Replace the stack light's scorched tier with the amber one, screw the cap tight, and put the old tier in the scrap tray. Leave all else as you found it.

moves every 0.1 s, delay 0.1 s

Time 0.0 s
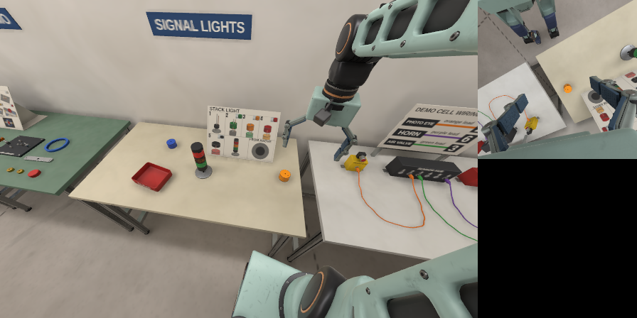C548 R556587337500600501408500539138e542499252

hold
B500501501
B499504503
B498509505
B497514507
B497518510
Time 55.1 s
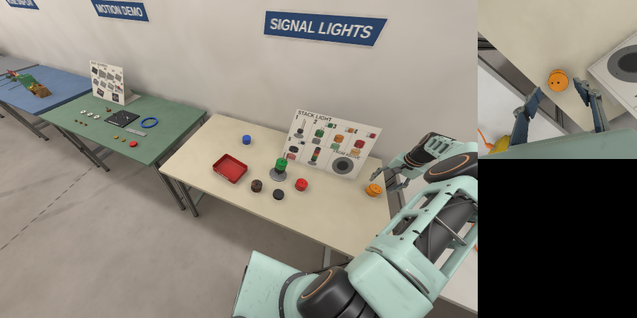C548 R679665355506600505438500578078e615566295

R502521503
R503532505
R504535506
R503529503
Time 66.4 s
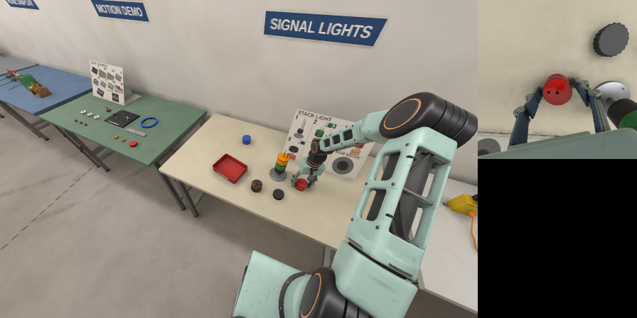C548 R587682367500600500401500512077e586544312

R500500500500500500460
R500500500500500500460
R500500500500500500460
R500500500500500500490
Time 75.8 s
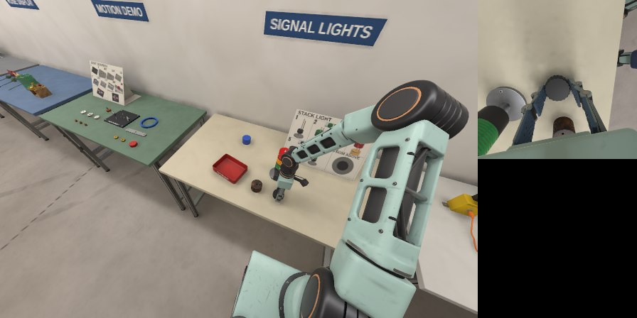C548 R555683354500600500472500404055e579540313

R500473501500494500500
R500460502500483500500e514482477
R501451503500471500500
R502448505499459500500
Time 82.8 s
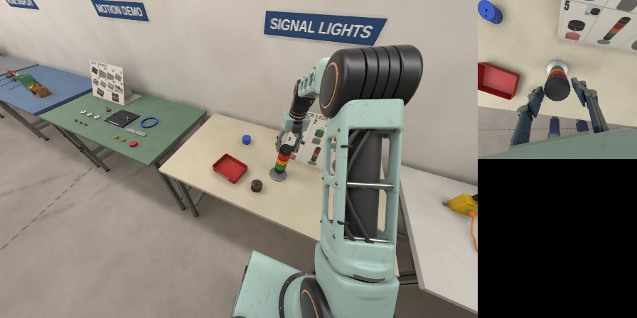C548 R560634388500600501600500498068e545525310

R500500500500455500500
R501500500500445500500
R500500500500442500500
R500500500500442500500
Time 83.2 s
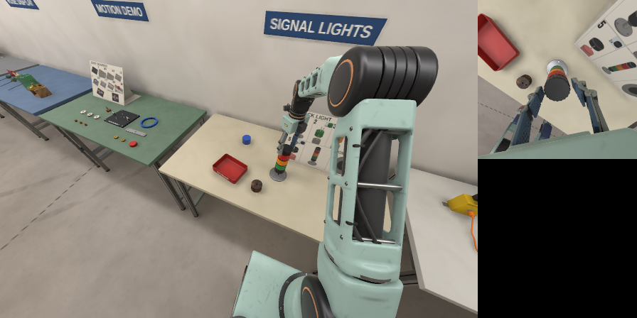C548 R560634388500600501580499560068e549525310

R500500500500443500500
R500500500499443500500
R500500500499443500500
R500500500500443501500
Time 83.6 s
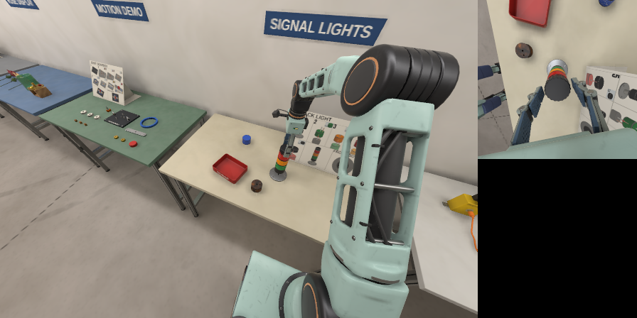C548 R560634388501600500506500600068e555525309

R500500500500442501500
R500500500500442500500
R500500501500443500500e518504499
R500500500500443500500
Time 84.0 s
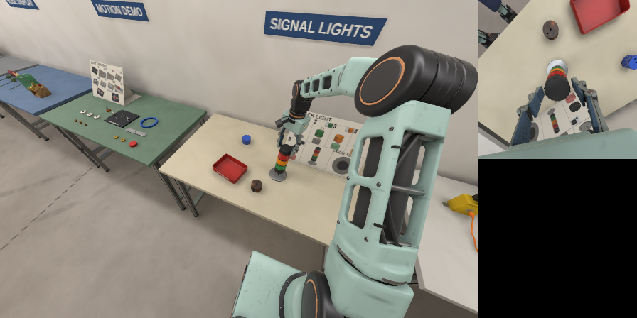C548 R560634388500600501428500570068e561526309

R501500500500442500500
R500500500500443500500
R500501500499443500500
R500500500500442500500
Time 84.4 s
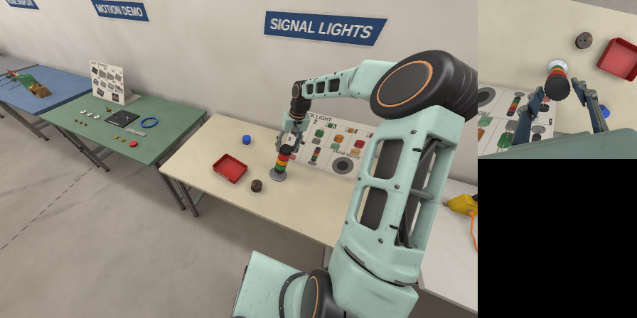C548 R560634388500600501400500491068e568528308

R500500500500442500500e518508499
R500500500500442500500
R500500500500443500500
R499500500500443500500
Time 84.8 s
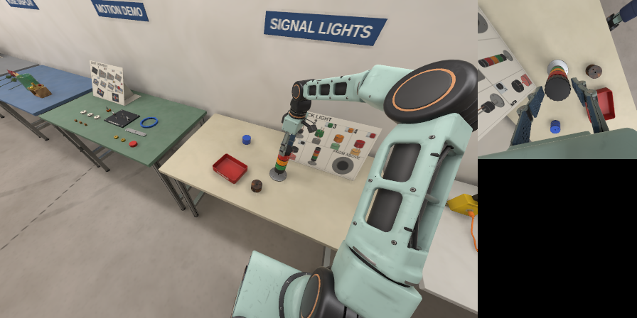C548 R560634388500600501434501425069e575531308

R500500500500443500500
R500500500499442500500
R500500500500442500500e517513501
R500500500500443500500
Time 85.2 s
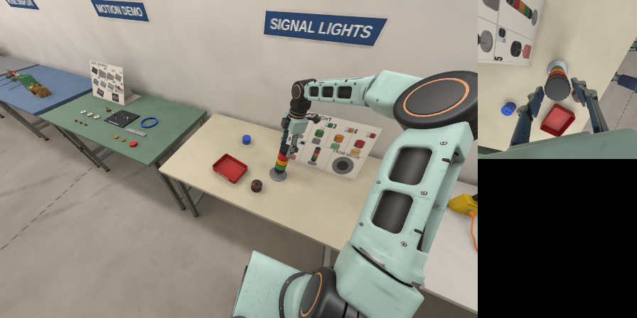C548 R560634388500600500515500401068e581535308

R501500500500443500500
R500500500500442500500
R500501500500442500500
R500500500500443500500e513514502
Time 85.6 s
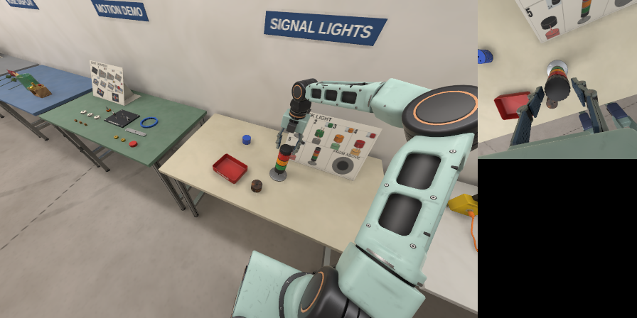C548 R560634388500600501590500457068e587540308

R500500500500448500500
R500500500500467500500
R500500500500488500500
hold
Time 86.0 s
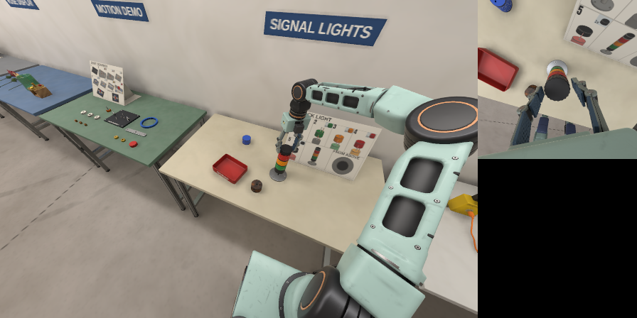C548 R560634388500600501599500517069e592545308

hold
R500500500500500500460
R499500500500500500460
R500500500500500500460
R500500500500500500460
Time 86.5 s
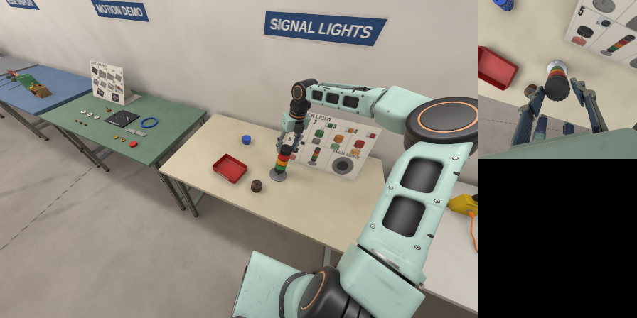C548 R560634388500600501598500518060e592545308

R500500500500500500490
R500500500500501500490
R500500500500504500490
R500501500500524500500
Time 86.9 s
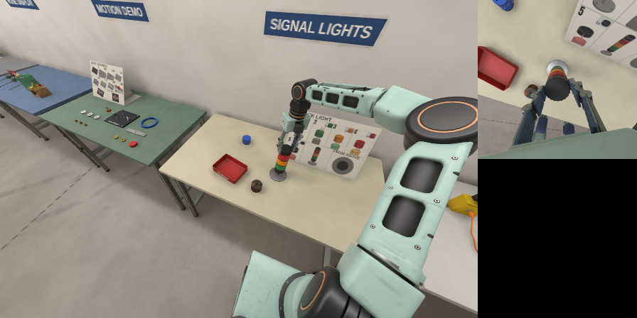C548 R560634388500600501598500518056e592545308

R500501500500546500500
R500501500500555500500e490490499
R500501500500557500500
R500501500500558500500
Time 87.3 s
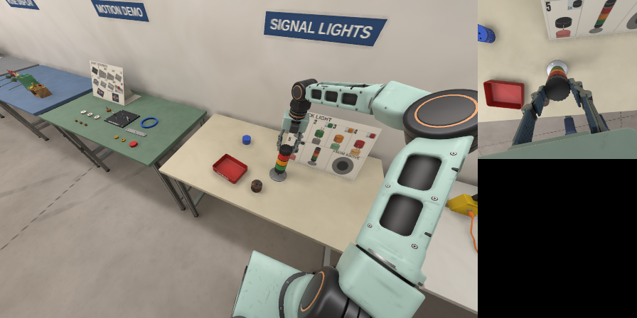C548 R560634388500600501593500462056e589541308

R500501500500557500500
R499501500500558500500
R499501500500557500500e488491500
R499501500500557500500
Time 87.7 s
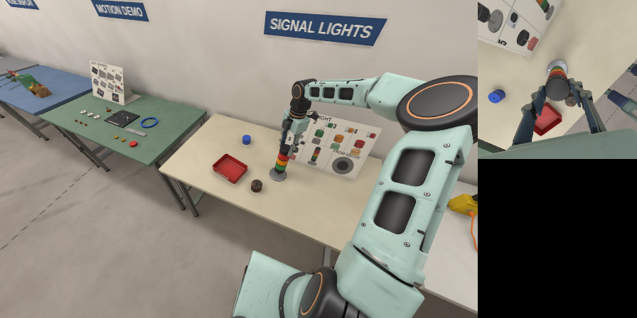C548 R560633388500600500530500405056e582536308

R499501501500557500500
R499501501500558500500
R499501501500557500500
R499501501500557500500
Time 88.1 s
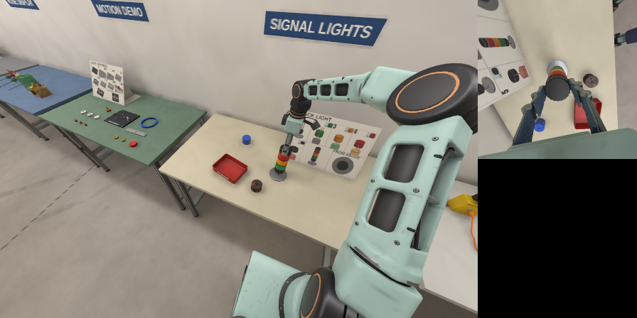C548 R560633388500600500447500415056e576532308

R499501501500558500500e487493501
R500501501500558500500
R500501501500557500500
R500501501500558500500
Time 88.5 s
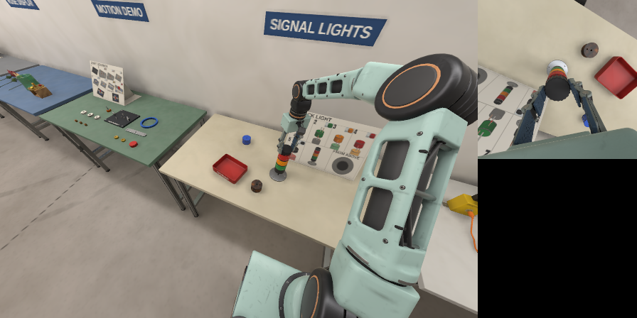C548 R560634388500600500401500485056e570529308

R500501501500558500500
R500501501500557499500
R500501501500557499500e487498501
R500501501500558499500
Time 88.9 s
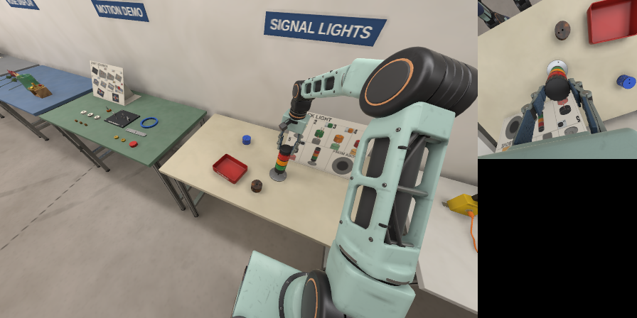C548 R560634388500600500418500557056e562526309

R501501501500557499500
R501501501500557499500
R501501501500557499500
R501501501500557500500
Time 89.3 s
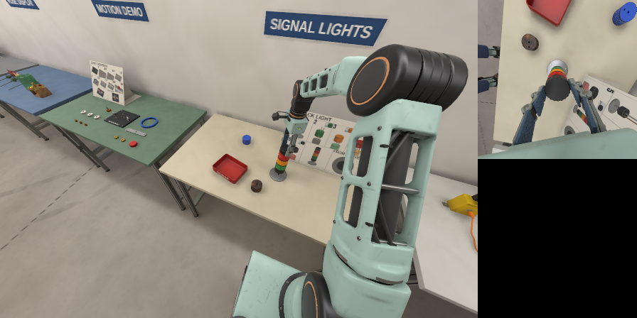C548 R560634388500600501501499600056e556525309

R501501501500558500500
R501501500500558499500
R501501500499558499500
R501501500499558500500e487502503
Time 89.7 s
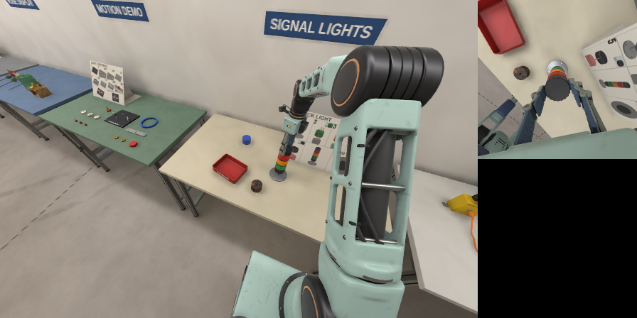C548 R560634388500600501576500565056e549525310

R501501500500554500500
R500501500500534500500
hold
hold
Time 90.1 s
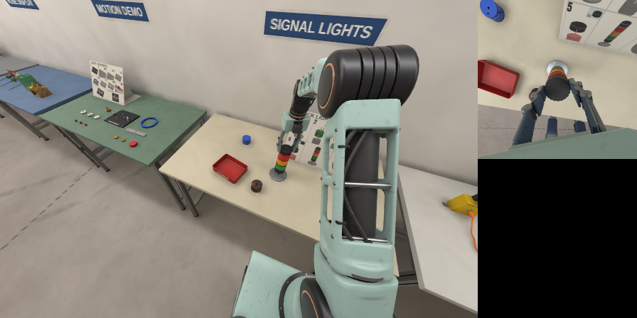C548 R560634388500600501600500498056e544525311

hold
R500501500500500500513
hold
hold
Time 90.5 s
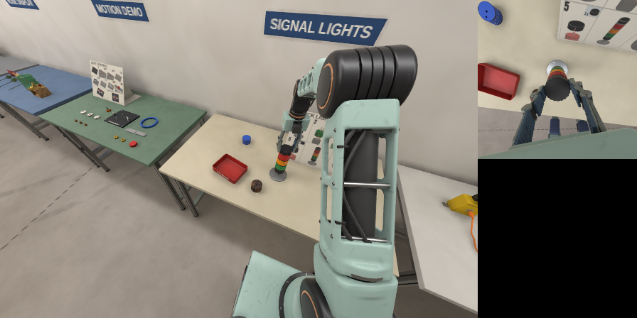C548 R560634388500600501600500496058e544525311

hold
R500500500500487500500
R500500500500464500500
R500500500500448500500
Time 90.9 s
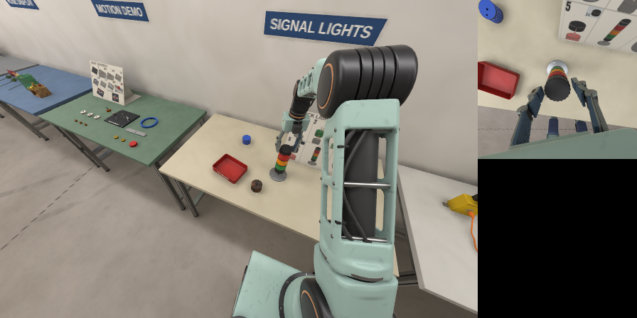C548 R560634388500600501600500499069e544525311

R500500500500443500500
R500499500500443500500
R500499500500442500500
R501500500500442500500
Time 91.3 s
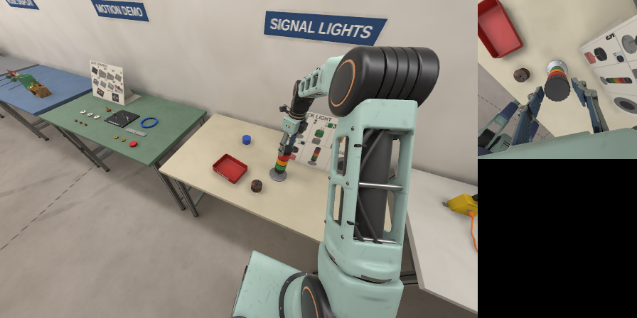C548 R560634388500600501566499575069e550525310

R500501500499442500500
R500500500499442500500
R500500500500443500500
R500500500500443501500
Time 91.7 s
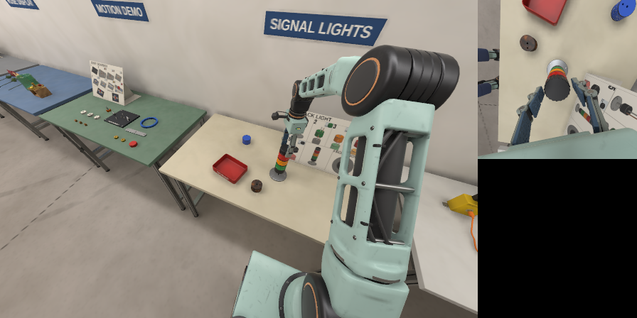C548 R560634388500600500484500599069e556525309

R500500500500442501500
R500500500500443500500
R500500500500443500500e518505499
R500500500500443500500
